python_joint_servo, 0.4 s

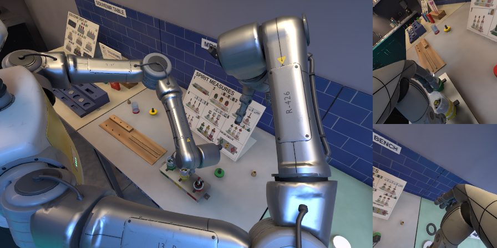R joints 77 63 -36 105 -110 100 -129, 600 -208 500, 0 0 -100, 100 0 0, 104, tips 9 -10 133, 25 112 135, 7 113 135, -11 113 131. L joints 85 7 -98 90 99 -98 -152, 478 -44 96, 0 0 -100, 32 -95 0, 51, tips 13 -17 134, 26 -84 135, 7 -85 135, -11 -43 71. Torso joints 869. Base. Camera 226 -494 892, 35 60 -72, 87 -49 1
right.servo_j([1.337, 1.102, -0.621, 1.834, -1.913, 1.738, -2.259])
right.gripper.move(0.104)
right.move_thumb(0.009, -0.010, 0.133)
right.move_index(0.025, 0.112, 0.135)
right.move_middle(0.007, 0.113, 0.135)
right.move_ring(-0.011, 0.113, 0.131)
left.servo_j([1.479, 0.128, -1.718, 1.574, 1.731, -1.715, -2.657])
left.gripper.move(0.051)
left.move_thumb(0.013, -0.017, 0.134)
left.move_index(0.026, -0.084, 0.135)
left.move_middle(0.007, -0.085, 0.135)
left.move_ring(-0.011, -0.043, 0.071)
torso.move(0.869)
base.move(0.000, 0.000, 0.000)

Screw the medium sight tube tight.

right.servo_j([1.335, 1.102, -0.621, 1.837, -1.913, 1.738, -2.256])
left.servo_j([1.389, 0.242, -1.577, 1.452, 1.993, -1.542, -2.085])
torso.move(0.870)
